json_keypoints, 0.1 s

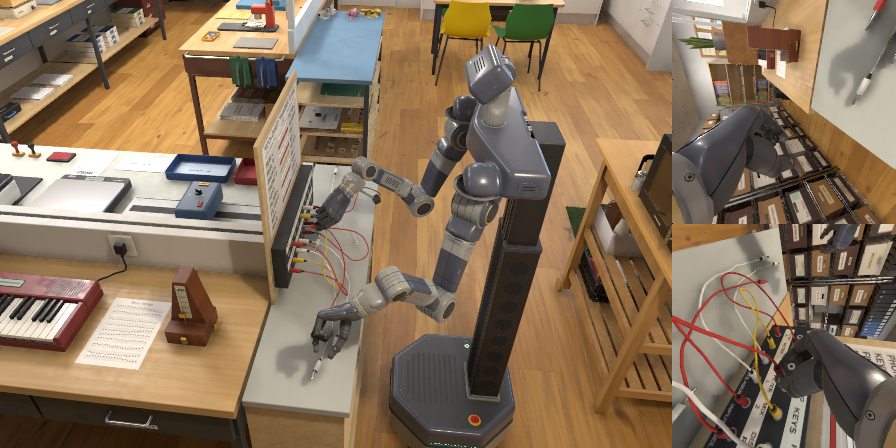R 531 44 171, 71 -1 -71, 1 100 0, 1, tips 13 36 124, 16 59 125, 6 45 62, -10 43 55, -22 42 50. L 445 563 189, 25 66 -71, -93 36 0, 13, tips 15 -27 125, 16 -67 125, 6 -44 74, -10 -40 66, -21 -39 60. Base. Camera 316 1390 1222, 9 -79 -61, -99 -11 -1
{"right": {"points": [446.1, 45.2, 255.6, 531.0, 33.4, 170.9, 531.3, 54.5, 170.9], "thumb": [12.7, 35.9, 123.8], "index": [16.1, 59.1, 125.2], "middle": [6.3, 45.0, 62.1], "ring": [-10.1, 43.5, 55.3], "little": [-22.1, 42.3, 50.4]}, "left": {"points": [414.8, 484.4, 274.4, 430.0, 568.9, 189.0, 460.7, 557.1, 189.2], "thumb": [15.3, -27.3, 124.6], "index": [15.5, -66.5, 125.2], "middle": [6.5, -43.8, 74.4], "ring": [-9.6, -40.1, 66.0], "little": [-21.1, -39.0, 59.7]}, "base": [0.0, 0.0, 0.000]}

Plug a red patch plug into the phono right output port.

{"right": {"points": [447.4, 45.0, 255.6, 532.3, 33.7, 170.9, 532.6, 53.7, 170.9], "thumb": [15.4, 43.8, 121.5], "index": [17.2, 52.5, 123.2], "middle": [6.3, 44.5, 62.6], "ring": [-10.3, 43.7, 55.1], "little": [-21.7, 42.2, 50.3]}, "left": {"points": [415.1, 484.3, 274.3, 430.3, 568.9, 188.9, 461.1, 557.0, 189.0], "index": [15.2, -67.0, 125.2], "middle": [6.1, -43.9, 74.1], "ring": [-9.6, -40.2, 66.1], "little": [-20.9, -38.9, 59.7]}}
